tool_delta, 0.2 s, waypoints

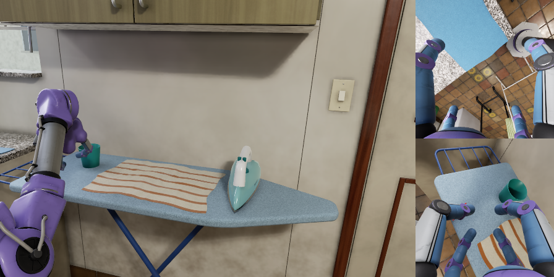R -470 341 896, -31 72 62, 95 20 24, 62, tips 0 -41 179, 41 0 179, 0 41 179, -41 0 179. L -1113 146 858, 0 100 0, 99 0 -13, 195, tips 0 110 179, 110 0 179, 0 -110 179, -110 0 179. Camera 1345, 1 30 96, 100 -3 0

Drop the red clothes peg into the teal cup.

R501489522500489513501t500500499i500500500m500500500r500500500 L500500500500500500500
